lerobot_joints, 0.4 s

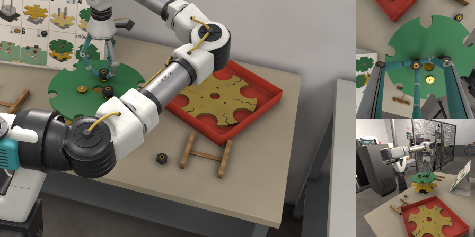R joints 111 38 -95 95 -78 93 71, 526 -100 198, 0 1 -100, -97 25 0, 25, tips 0 -18 198, 20 6 199, -12 13 198. Torso joints 290. Base. Camera -632 -438 1140, 73 6 -68, 14 -99 7
{"j1.pos": 110.6, "j2.pos": 38.4, "j3.pos": -95.0, "j4.pos": 95.4, "j5.pos": -77.5, "j6.pos": 93.1, "j7.pos": 71.3, "grip.pos": 14, "thumb_x.pos": 0.0, "thumb_y.pos": -18.4, "thumb_z.pos": 198.0, "index_x.pos": 19.9, "index_y.pos": 6.4, "index_z.pos": 198.8, "middle_x.pos": -12.3, "middle_y.pos": 12.5, "middle_z.pos": 198.3, "t1.pos": 290.3, "forward.pos": 0.0, "left.pos": 0.0, "turn_left.pos": 0.0}

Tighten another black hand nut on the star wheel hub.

{"j1.pos": 110.4, "j2.pos": 38.4, "j3.pos": -94.8, "j4.pos": 95.5, "j5.pos": -77.5, "j6.pos": 93.2, "j7.pos": 72.8, "grip.pos": 19, "thumb_x.pos": 1.0, "thumb_y.pos": 11.7, "thumb_z.pos": 186.0, "index_x.pos": -30.1, "index_y.pos": -3.6, "index_z.pos": 175.8, "middle_x.pos": 16.8, "middle_y.pos": -22.5, "middle_z.pos": 178.3, "t1.pos": 290.3, "forward.pos": 0.0, "left.pos": -0.1, "turn_left.pos": 0.0}
